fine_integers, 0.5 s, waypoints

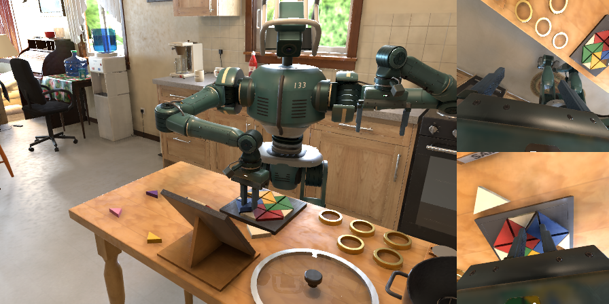R 394 -41 46, 0 0 -100, -34 -94 0, 28. L 255 318 282, 0 0 -100, 0 -100 0, 110. Base. Camera 1318 194 590, -89 -29 -36, -31 95 -1
39373,-4128,4635,30925,-5443,8,2822,25457,31844,28224,31411,15,16,11000,0,0,0

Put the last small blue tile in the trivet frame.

39541,-4074,3792,30924,-5444,6,2567,25458,31841,28224,31412,14,11,11000,1,-1,0
